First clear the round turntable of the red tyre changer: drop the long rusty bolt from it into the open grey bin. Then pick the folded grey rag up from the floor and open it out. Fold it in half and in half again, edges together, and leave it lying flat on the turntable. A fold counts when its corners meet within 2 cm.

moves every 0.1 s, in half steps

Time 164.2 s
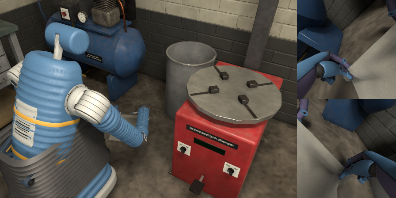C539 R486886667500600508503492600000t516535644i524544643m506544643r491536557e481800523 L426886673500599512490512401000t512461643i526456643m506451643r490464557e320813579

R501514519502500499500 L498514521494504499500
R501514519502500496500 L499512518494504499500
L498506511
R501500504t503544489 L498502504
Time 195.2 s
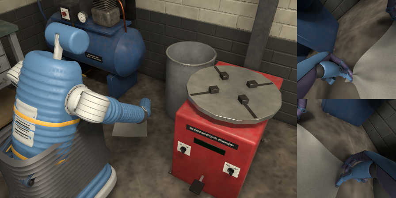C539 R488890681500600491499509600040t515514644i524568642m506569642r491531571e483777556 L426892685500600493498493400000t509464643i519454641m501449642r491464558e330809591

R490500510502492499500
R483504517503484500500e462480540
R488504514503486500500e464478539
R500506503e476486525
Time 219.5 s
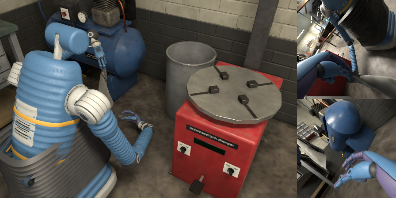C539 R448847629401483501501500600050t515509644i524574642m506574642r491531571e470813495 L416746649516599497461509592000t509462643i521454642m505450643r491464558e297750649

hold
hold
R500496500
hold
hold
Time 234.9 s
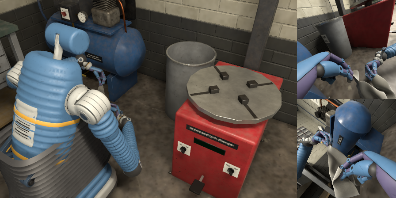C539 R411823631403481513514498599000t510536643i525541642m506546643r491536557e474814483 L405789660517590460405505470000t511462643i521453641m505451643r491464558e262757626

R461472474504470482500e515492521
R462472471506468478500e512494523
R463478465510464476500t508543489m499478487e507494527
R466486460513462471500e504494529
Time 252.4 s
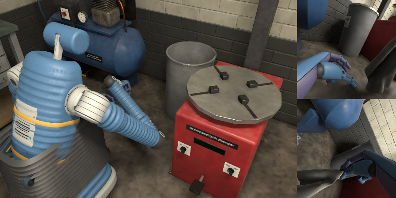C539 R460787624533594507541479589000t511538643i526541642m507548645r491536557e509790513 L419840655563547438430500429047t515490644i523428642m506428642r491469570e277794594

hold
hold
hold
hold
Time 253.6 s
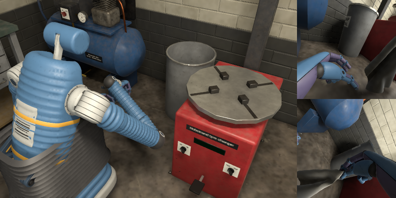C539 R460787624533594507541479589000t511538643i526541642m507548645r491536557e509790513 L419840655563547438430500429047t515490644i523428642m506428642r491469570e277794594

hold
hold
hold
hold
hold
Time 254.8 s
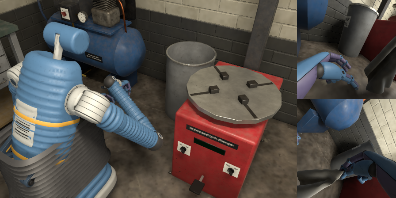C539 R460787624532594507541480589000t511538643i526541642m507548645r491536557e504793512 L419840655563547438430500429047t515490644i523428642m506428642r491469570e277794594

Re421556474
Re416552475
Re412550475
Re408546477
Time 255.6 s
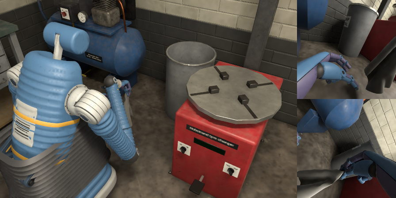C539 R460787624532595507541480589000t511538643i526541642m507548645r491536557e466812504 L419840655563547438430500429047t515490644i523428642m506428642r491469570e277794594

Re411520487
hold
hold
hold
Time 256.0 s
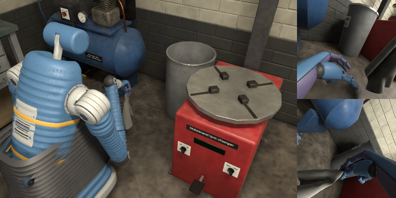C539 R460787624532594507541480589000t511538643i526541642m507548645r491536557e455815503 L419840655563547438430500429047t515490644i523428642m506428642r491469570e277794594

hold
hold
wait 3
R497496499500494500500e517498497
R495494499499484498500e542494497
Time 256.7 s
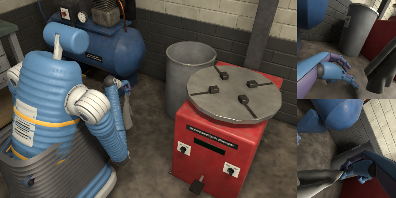C539 R460787624532594507540479590000t511538643i526541642m507548645r491536557e456815503 L419840655563547438430500429047t515490644i523428642m506428642r491469570e277794594

R492494498499476498500e571488496
R490494499499470498500e593482497
R491494501499468498500e598474499
R490492499499468498500e579478496
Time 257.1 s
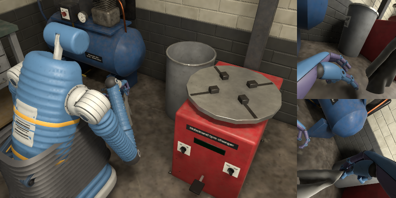C539 R458787625533594513521480596000t511538643i526541642m507548645r491536557e473811501 L419840655563547438430500429047t515490644i523428642m506428642r491469570e277794594

R488494500497466499500
R488496500497466499500
R488494500499466498500
R488492500499466498500
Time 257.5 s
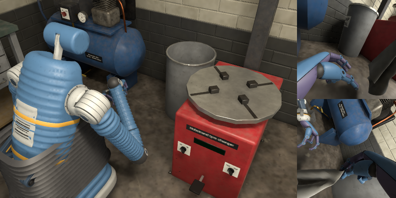C539 R455786626531593519497481598000t510538643i525541642m507548645r491536557e483808500 L419840655563547438430500429047t515490644i523428642m506428642r491469570e277794594

R491494501499468498500
R489492502497468499500
R490494499497466499500
R490494499499466498500
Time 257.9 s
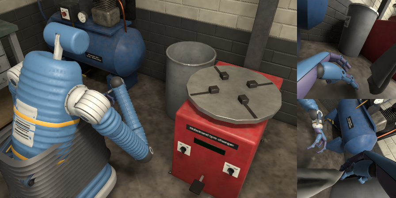C539 R453786626527593524474484595000t510538643i525540642m507548645r491536557e491804499 L419840655563547438430500429047t515490644i523428642m506428642r491469570e277794594

R491494501499466498500
R489494502499468498500
R491496501497468499500
R493494500497466499500
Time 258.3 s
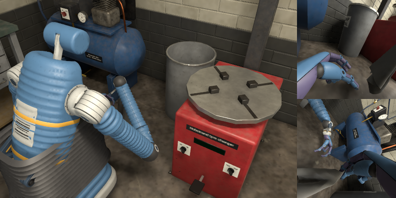C539 R450785627523593528452486586000t510538643i525540642m507548645r491536557e500800499 L419840655563547438430500429047t515490644i523428642m506428642r491469570e277794594

R493494500499466498500
R493494500499468498500
R491494501497468499500
R491492501496466498500
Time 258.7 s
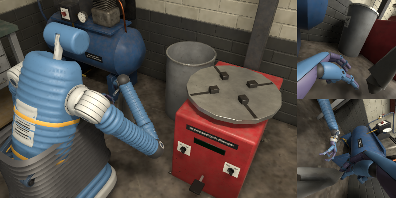C539 R448785627518593532433488573000t509538643i525540642m507548645r491536557e507795501 L419840655563547438430500429047t515490644i523428642m506428642r491469570e277794594

R491492501498466497500
R489494502499468498500
R491494501497472499500
R493494500497474499500
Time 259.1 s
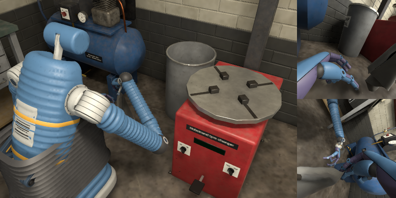C539 R446784628512593534418491556000t509538643i525539642m507548645r491536557e513789504 L419840655563547438430500429047t515490644i523428642m506428642r491469570e277794594

R496494500497480499500
R496496500500486500500
hold
hold
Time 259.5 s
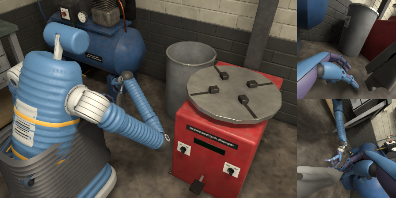C539 R444784628509593534412491547000t509538643i525539642m507548645r491536557e515787506 L419840655563547438430500429047t515490644i523428642m506428642r491469570e277794594

hold
hold
hold
hold
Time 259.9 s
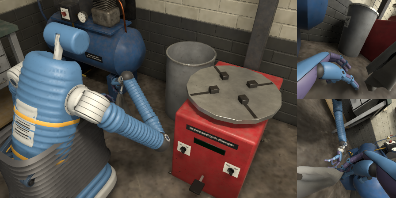C539 R444784628509593534412491547000t509538643i525539642m507548645r491536557e515787506 L419840655563547438430500429047t515490644i523428642m506428642r491469570e277794594

hold
hold
hold
hold
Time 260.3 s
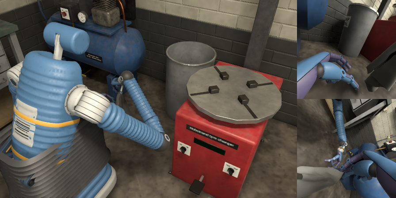C539 R444784628509593534412491547000t509538643i525539642m507548645r491536557e515787506 L419840655563547438430500429047t515490644i523428642m506428642r491469570e277794594

hold
hold
hold
hold
hold
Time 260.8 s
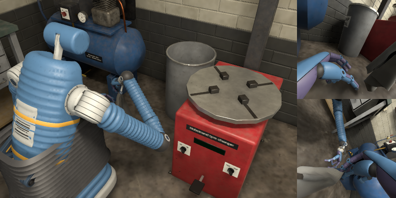C539 R444784628509593534412491547000t509538643i525539642m507548645r491536557e515787506 L419840655563547438430500429047t515490644i523428642m506428642r491469570e277794594

hold
hold
hold
hold
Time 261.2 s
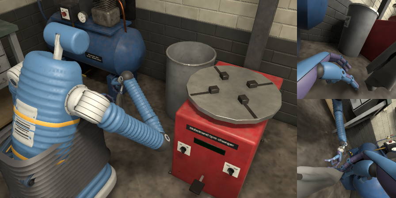C539 R444784628509593534412491547000t509538643i525539642m507548645r491536557e515787506 L419840655563547438430500429047t515490644i523428642m506428642r491469570e277794594

hold
hold
hold
hold
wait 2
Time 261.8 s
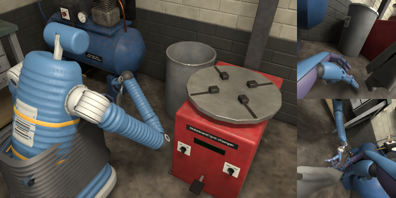C539 R444784628509593534412491547000t509538643i525539642m507548645r491536557e515787506 L419840655563547438430500429047t515490644i523428642m506428642r491469570e277794594

hold
hold
hold
hold
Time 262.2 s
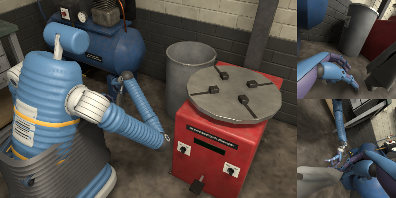C539 R444784628509593534412491547000t509538643i525539642m507548645r491536557e515787506 L419840655563547438430500429047t515490644i523428642m506428642r491469570e277794594

hold
hold
hold
hold
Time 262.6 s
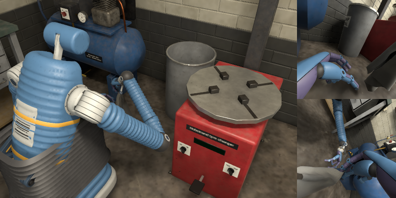C539 R444784628509593534412491547000t509538643i525539642m507548645r491536557e515787506 L419840655563547438430500429047t515490644i523428642m506428642r491469570e277794594

hold
hold
L506498499496502498500t500498500i500502500m500502500
L512502497491504492500t500495500i500505500m500505500
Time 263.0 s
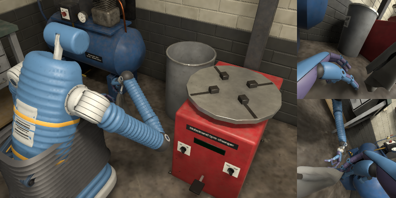C539 R445784628509593534412491547000t509538643i525539642m507548645r491536557e515787506 L420840654563545436429499429045t515489644i523429642m506429642r491469570e277795594

L521506497486506487500
L526510497484508484500t499499500i500501500m500500501
R502496499500498500500 L529512497483508482500t500491501i500504499m500504499r500500499
L529514495481508483500t500499500i500501500m500501500r500500501
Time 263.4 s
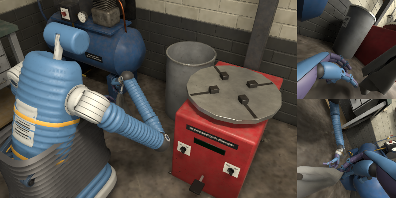C539 R445784628509594534412491546000t509538643i525539642m507548645r491536557e515787506 L425842653563529428425499433033t515482645i523434642m506433642r491469570e288800592

L529514495481508483500t500495500i500502499m500503499r500500499
L529514495481508483500t500503499i500500501m500500501r500500501
L528514496481508483500
L528514496481508483500
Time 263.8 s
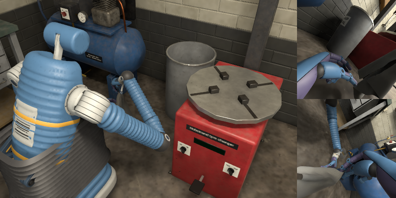C539 R445784628509594534412491546000t509538643i525539642m507548645r491536557e515787506 L431845651561511422421498438032t515482644i523434643m506434642r491469571e301805591

L526512497484508484500
L523508496488506486500
L516504495491504492500
L512500497493504495500
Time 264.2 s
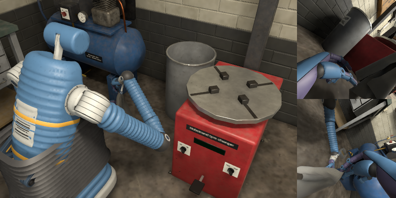C539 R445784628509594534412491546000t509538643i525539642m507548645r491536557e515787506 L435847650558498419419499442033t515482644i523434643m506434643r491469571e311807591

L508498498496502498500
hold
hold
hold
hold
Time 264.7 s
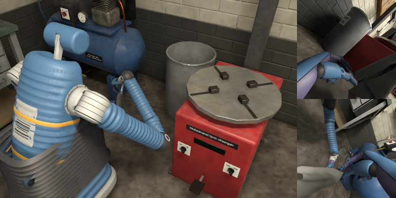C539 R445784628509594534412491546000t509538643i525539642m507548645r491536557e516787506 L435847650558497419418499442033t515482644i523434643m506434643r491469571e313807591

Le495492512
L500496500e483484526
Le475476537
Le475476540
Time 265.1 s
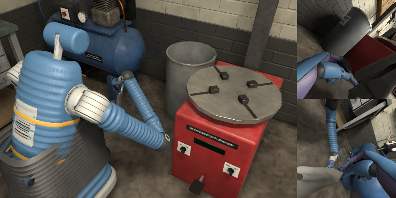C539 R445784628509594534412491546000t509538643i525539642m507548645r491536557e515787506 L435847650558497418418499442033t515482644i523434643m506434643r491469571e310805596

Lt499501500m500501500e476476539
L498498497499496498500t499504500i500498500m500498500e480486521
L501500495499492498500
L503500489498484497500t500502500
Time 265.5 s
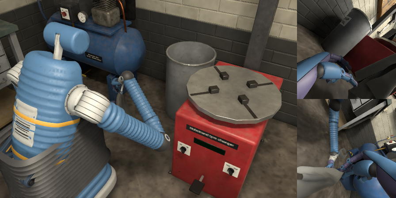C539 R445784628509594534412491546000t509538643i525539642m507548645r491536557e515787506 L435847650560496420420499440037t514485644i523433643m506433643r491469571e305801600

L504498486497478495500
L504502484497476495500
L505502485497474495500
L503502485496474493500
